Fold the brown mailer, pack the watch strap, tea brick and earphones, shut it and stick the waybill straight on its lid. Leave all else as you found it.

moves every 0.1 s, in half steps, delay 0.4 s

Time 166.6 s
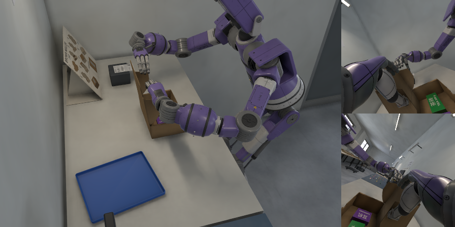C540 R471709580518572433511431429075t515502624i521592625m504592625r488593621e517718657 L485709531481572566527569433075t515499624i521408625m504408625r488407622e568702472

R460500557493510486500t500499500 L498506431515492490500e498520508
R477498523498518477500 L492502467512484479500e509516503
R486500505504522471500 L488500486511478473500
R488500501505522472500 L489498491511478473500
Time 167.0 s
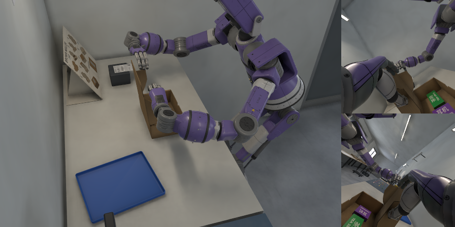C540 R466709590520566428521425437075t515502625i521592625m504592625r488593621e514715656 L485709520479567572514574435074t515497624i521408625m504408625r488407622e566707474

R486502500505522472500 L489502491512478472500
R487502502505522472500 L489502491513478474500
R488502504504522471500 L490504490512476475500
R488502504504522471500 L492504491512476475500e524510493
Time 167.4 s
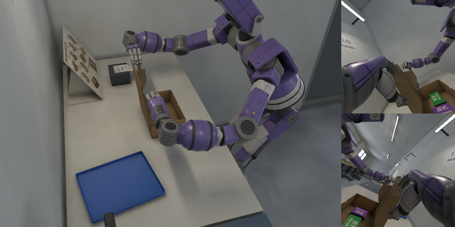C540 R461709595521562425504423437076t515501625i521592625m504592625r488593621e516715658 L484709513480563575529577443075t515498624i521408625m504408625r488407622e568709475

R488504504504522471500 L493504490512478475500e523508494
R486506505505522472500 L492504489512478475500
R487506506503522473500 L492504489511478473500
R491506504503522473500e516500530 L492504491511478473500
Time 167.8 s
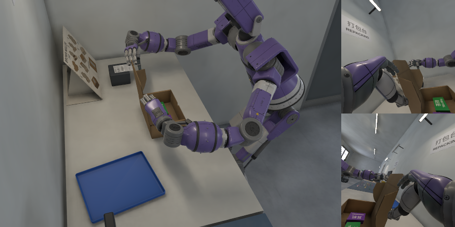C540 R458709595522560423475427436076t515501625i521592625m504592625r488593621e519718663 L482709511479560577554573458075t515498624i521408625m504408625r488407622e574710472

R493506490503520473500 L489506505510480476500
R496508476505518475500 L484506516508482477500
R498508470506518477500 L484508523508484477500
R498510472506518477500 L486506522508482477500
